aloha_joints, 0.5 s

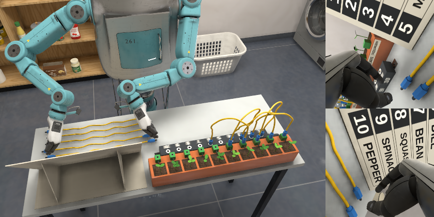R joints 30 66 -53 112 6 -71 45, 458 -444 59, 3 -58 -82, 100 2 2, 12, tips 15 27 125, 15 66 126, 7 43 74. L joints 47 -8 -73 77 -15 -108 57, 468 -3 58, 7 50 -86, -99 -6 -11, 13, tips 15 -27 124, 15 -66 125, 7 -43 74. Torso joints 332. Base. Camera 1203 -108 987, -68 13 -72, 20 98 -1
[0.819, -0.147, -1.280, 1.337, -0.263, -1.891, 0.999, 0.13, 0.015, -0.027, 0.124, 0.015, -0.066, 0.125, 0.007, -0.043, 0.074, 0.531, 1.151, -0.925, 1.961, 0.112, -1.245, 0.780, 0.13, 0.015, 0.027, 0.125, 0.015, 0.066, 0.126, 0.007, 0.043, 0.074, 0.332, 0.000, 0.000, 0.000]

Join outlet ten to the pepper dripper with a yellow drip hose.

[0.920, -0.228, -1.398, 1.175, -0.090, -1.847, 0.983, 0.14, 0.015, -0.027, 0.125, 0.015, -0.066, 0.125, 0.006, -0.043, 0.074, 0.530, 1.118, -0.934, 1.916, 0.088, -1.233, 0.786, 0.13, 0.015, 0.027, 0.125, 0.015, 0.066, 0.126, 0.007, 0.043, 0.075, 0.332, 0.000, 0.000, 0.000]
